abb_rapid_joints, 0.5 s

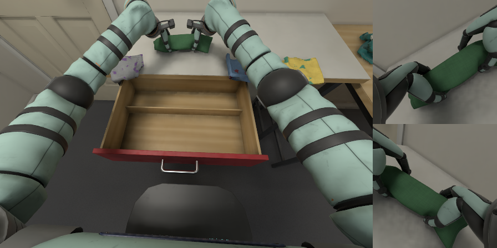R joints 88 12 -29 36 60 -67 48, 754 8 864, -1 31 -95, 99 11 2, 37, tips 13 17 104, 18 65 105, 4 69 104. L joints 78 31 -37 62 65 -77 70, 741 108 865, 4 -31 -95, -99 -12 -1, 37, tips 13 -17 104, 18 -65 106, 4 -68 105. Torso joints 155. Base. Head 3 50. Camera 194 5 1244, 43 3 -90, 5 -100 -1
T_ROB_R: MoveAbsJ [88.4,12.2,-29.1,36.0,60.2,-67.1,47.8], vmax, fine, tool0;
T_ROB_R: g_MoveTo 36.6;
T_ROB_R: Set_thumb [13.3,17.5,103.7];
T_ROB_R: Set_index [17.8,64.5,105.0];
T_ROB_R: Set_middle [3.8,68.7,104.5];
T_ROB_L: MoveAbsJ [78.0,31.2,-36.6,62.2,65.2,-76.8,70.3], vmax, fine, tool0;
T_ROB_L: g_MoveTo 37.0;
T_ROB_L: Set_thumb [13.2,-16.9,104.4];
T_ROB_L: Set_index [17.8,-65.4,105.6];
T_ROB_L: Set_middle [3.5,-67.6,104.9];
Set_torso [154.8];
Set_base [0.0,0.0,0.0];
Set_head [2.9,50.0];

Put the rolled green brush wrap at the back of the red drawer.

T_ROB_R: MoveAbsJ [88.6,12.1,-29.0,35.3,60.4,-67.0,47.4], vmax, fine, tool0;
T_ROB_R: g_MoveTo 49.6;
T_ROB_R: Set_thumb [12.3,9.1,104.7];
T_ROB_R: Set_index [17.9,69.3,105.9];
T_ROB_R: Set_middle [3.7,69.6,105.9];
T_ROB_L: MoveAbsJ [78.0,31.1,-36.6,61.9,65.3,-76.7,70.1], vmax, fine, tool0;
T_ROB_L: g_MoveTo 49.6;
T_ROB_L: Set_thumb [12.6,-10.5,104.1];
T_ROB_L: Set_index [17.8,-71.4,105.6];
T_ROB_L: Set_middle [3.5,-70.6,105.2];
Set_base [0.2,0.0,0.0];
